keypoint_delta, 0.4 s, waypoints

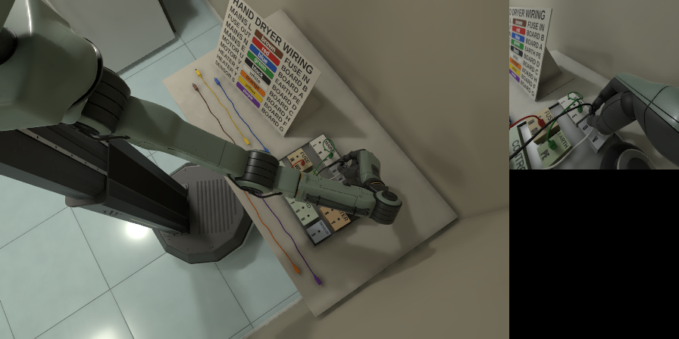R 203 1080 321, -47 85 25, 48 1 88, 0, tips 18 44 147, 23 68 150, 8 54 76, -14 52 68. Base. Camera 2045, -8 96 28, 100 8 0

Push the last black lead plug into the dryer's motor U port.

R497505499503503498503503498t506531486i505467483m500500500r500500500 B500500500
